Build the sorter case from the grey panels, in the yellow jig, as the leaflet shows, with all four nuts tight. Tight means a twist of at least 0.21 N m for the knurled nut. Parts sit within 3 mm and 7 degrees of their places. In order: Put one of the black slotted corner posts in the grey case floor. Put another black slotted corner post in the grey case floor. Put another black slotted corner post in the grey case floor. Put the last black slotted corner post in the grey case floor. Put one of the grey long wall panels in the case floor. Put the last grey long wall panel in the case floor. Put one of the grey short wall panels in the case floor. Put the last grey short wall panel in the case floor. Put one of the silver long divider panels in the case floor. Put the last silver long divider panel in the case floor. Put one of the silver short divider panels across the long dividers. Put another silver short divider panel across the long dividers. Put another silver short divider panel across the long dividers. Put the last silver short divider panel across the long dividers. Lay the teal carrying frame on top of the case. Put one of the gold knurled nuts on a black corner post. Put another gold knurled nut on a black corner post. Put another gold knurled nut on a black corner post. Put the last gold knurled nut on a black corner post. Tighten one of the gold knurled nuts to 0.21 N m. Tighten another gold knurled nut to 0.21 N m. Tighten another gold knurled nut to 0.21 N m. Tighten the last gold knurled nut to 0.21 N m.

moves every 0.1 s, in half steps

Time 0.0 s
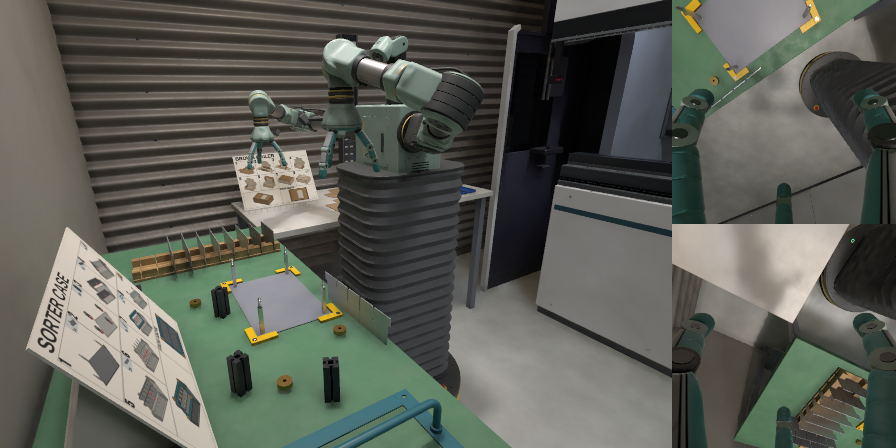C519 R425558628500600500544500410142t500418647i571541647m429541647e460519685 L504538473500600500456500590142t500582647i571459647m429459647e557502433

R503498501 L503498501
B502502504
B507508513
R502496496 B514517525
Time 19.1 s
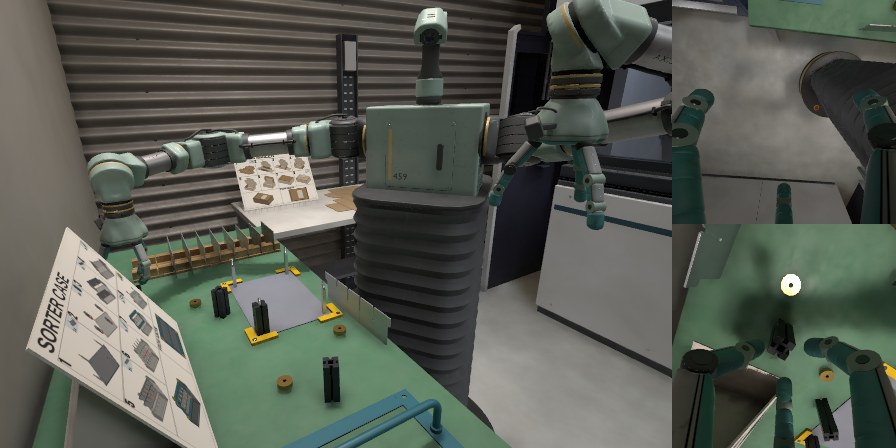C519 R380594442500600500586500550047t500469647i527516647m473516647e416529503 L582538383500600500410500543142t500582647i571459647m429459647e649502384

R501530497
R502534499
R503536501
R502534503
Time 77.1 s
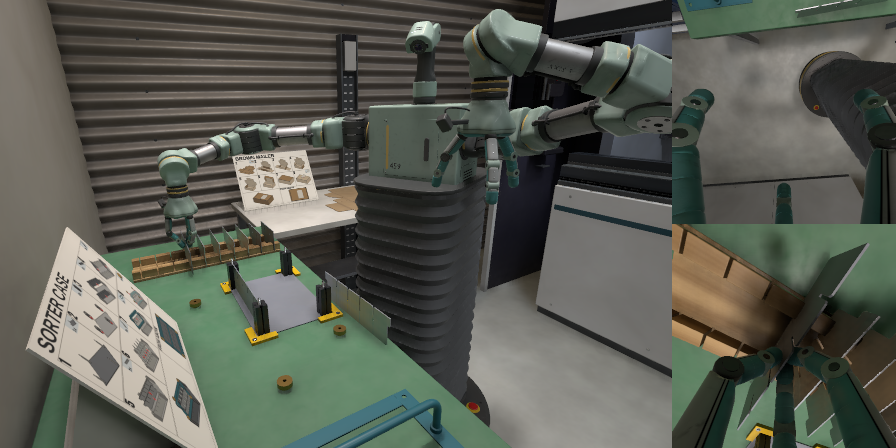C519 R381601514500600500588500548003t500489647i508505648m494505648e427527567 L566538415500600500420500560142t500582647i571459647m429459647e631502402

Rt500513493i486492490m514490490
Rt500518490i480489485m520488485
hold
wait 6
R503486501
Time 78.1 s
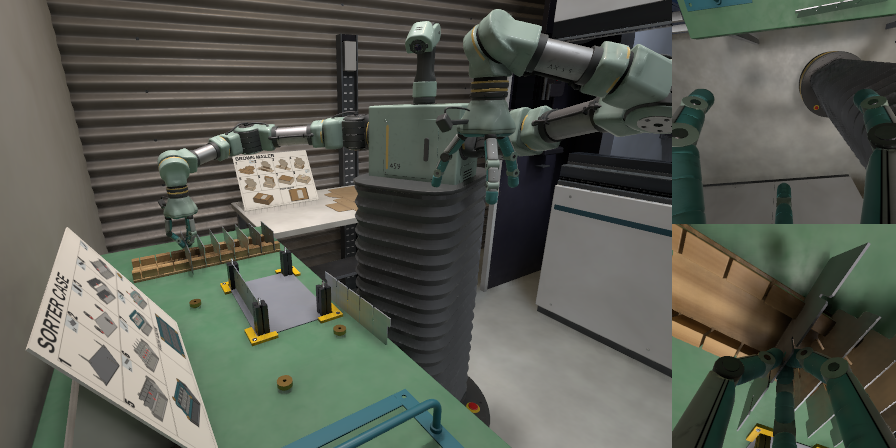C519 R381601514500600500588500548000t500491646i506504646m496504646e427527567 L566538415500600500420500560142t500582647i571459647m429459647e631502402

R503476501
R503464501
R503454501
R508430498
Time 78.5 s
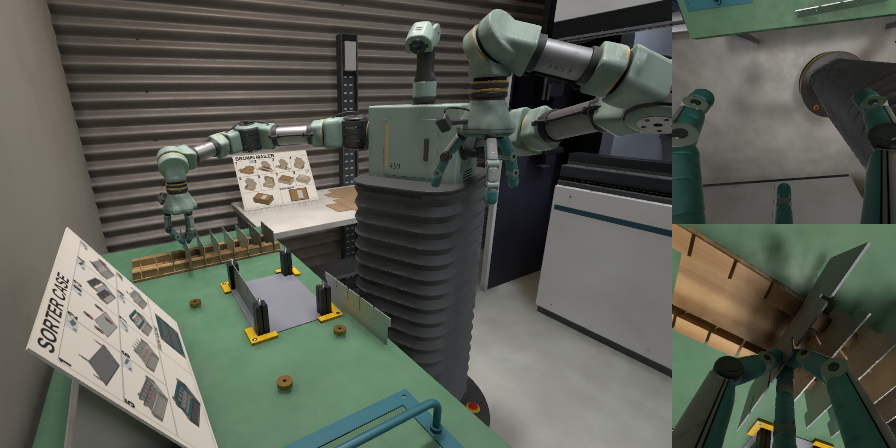C519 R381597514500600500588500548000t500491646i506504646m496504646e427526568 L566538415500600500420500560142t500582647i571459647m429459647e631502402

R520406491
R548398479
R577404465
R600428453
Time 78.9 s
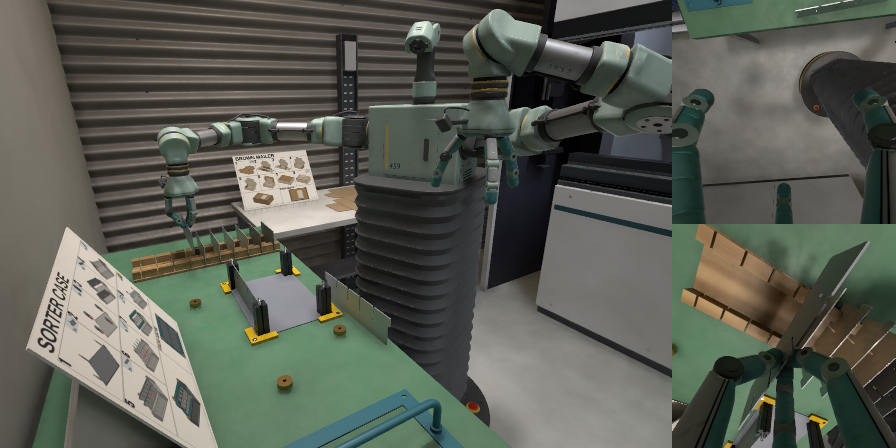C519 R387583511499600500588501548000t500491646i506504646m496504646e428520570 L566538415500600500420500560142t500582647i571459647m429459647e631502402

R613452443
R619472438
R624482435
R627488435e494494462
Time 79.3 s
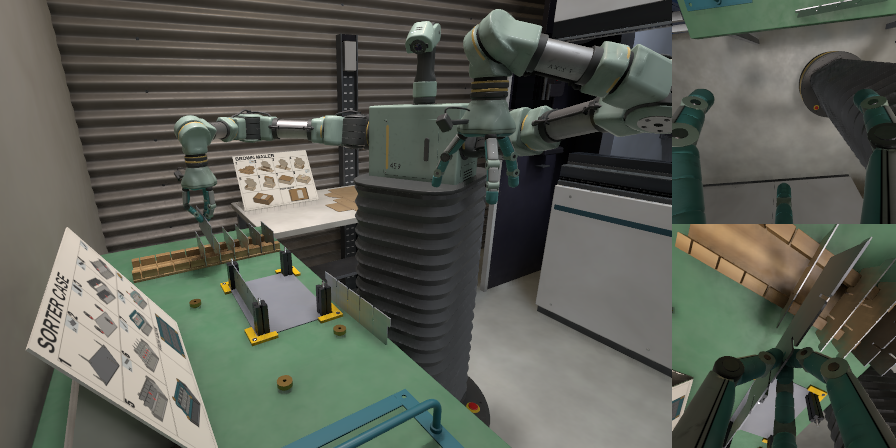C519 R405577501499600500588501548000t500491646i506504646m496504646e428518569 L566538415500600500420500560142t500582647i571459647m429459647e631502402

R627490435499500498500e493494453
R628492437e494492446
R626492438
R627492440
